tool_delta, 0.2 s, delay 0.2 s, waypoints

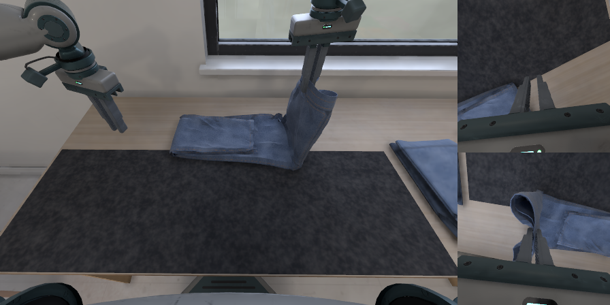R 216 296 463, 10 99 0, -99 10 1, 7. L -317 383 397, 0 100 0, -94 0 35, 16. Base. Head 0 52. Camera 554, 0 79 62, 100 0 0

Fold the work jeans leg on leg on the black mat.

R500503498499500500499 L500500500500500499500 B500500500
